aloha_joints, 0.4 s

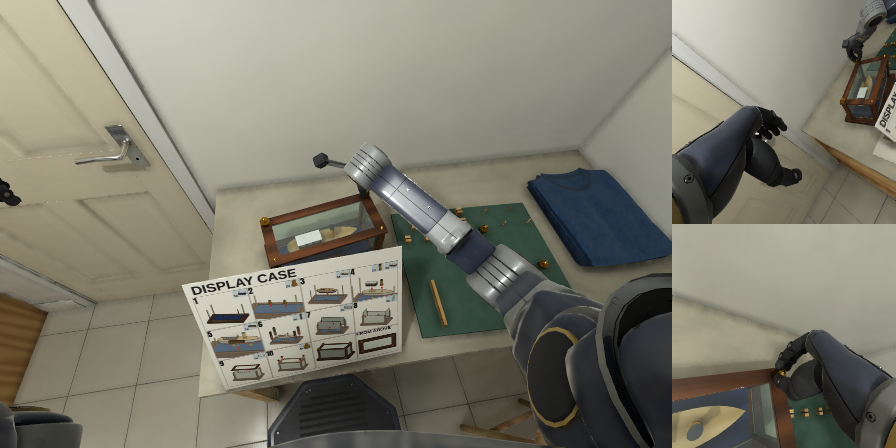R joints 27 42 -65 80 5 -81 62, 585 -158 978, 1 -1 -100, 91 -41 1, 8, tips 15 36 123, 23 57 124, 6 61 124, -10 43 56, -22 42 50. L joints 94 67 -45 101 99 -94 -28, 377 412 1259, 18 -11 -98, -85 49 -21, 66, tips 15 -6 125, 21 -87 125, 4 -87 125, -12 -88 122, -27 -89 109. Torso joints 728. Base. Head -9 56. Camera 101 -9 1577, 55 -8 -83, -15 -99 0
[1.646, 1.172, -0.787, 1.771, 1.728, -1.642, -0.481, 0.69, 0.015, -0.006, 0.125, 0.021, -0.087, 0.125, 0.004, -0.087, 0.125, -0.012, -0.088, 0.122, -0.027, -0.089, 0.109, 0.464, 0.741, -1.127, 1.396, 0.086, -1.410, 1.080, 0.09, 0.015, 0.036, 0.123, 0.023, 0.057, 0.124, 0.006, 0.061, 0.124, -0.010, 0.043, 0.056, -0.022, 0.042, 0.050, 0.728, 0.000, 0.000, 0.000, -0.149, 0.986]

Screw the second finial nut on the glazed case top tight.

[1.649, 1.171, -0.785, 1.773, 1.730, -1.644, -0.482, 0.69, 0.015, -0.006, 0.125, 0.021, -0.087, 0.125, 0.004, -0.088, 0.125, -0.012, -0.088, 0.122, -0.027, -0.090, 0.109, 0.477, 0.747, -1.125, 1.418, 0.114, -1.414, 1.034, 0.16, 0.014, 0.032, 0.123, 0.023, 0.060, 0.124, 0.006, 0.064, 0.124, -0.010, 0.043, 0.056, -0.021, 0.041, 0.051, 0.728, 0.000, 0.000, 0.000, -0.148, 0.986]
